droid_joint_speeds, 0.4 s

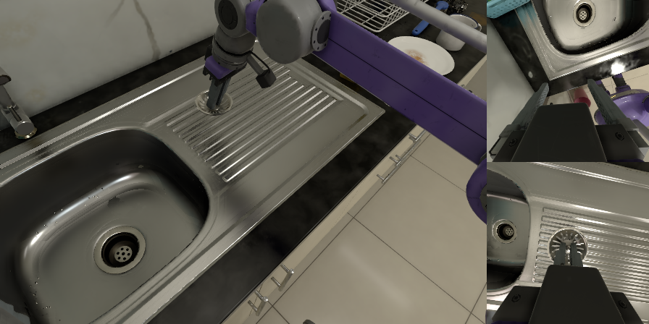R joints 0 25 75 2 63 -6, 608 -174 915, 28 2 -96, 9 -100 0, 8. L joints 18 4 61 4 79 -33, 399 301 1041, 0 0 -100, -26 -97 0, 80. Torso joints 155. Camera 219 158 1381, 39 -46 -80, -69 -72 7

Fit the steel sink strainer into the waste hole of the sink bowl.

[-0.20, -0.05, 0.04, 0.04, 0.01, -0.25, 0.92, 0.00, 0.00, 0.00, 0.00, 0.00, 0.00, 0.00, 0.000]
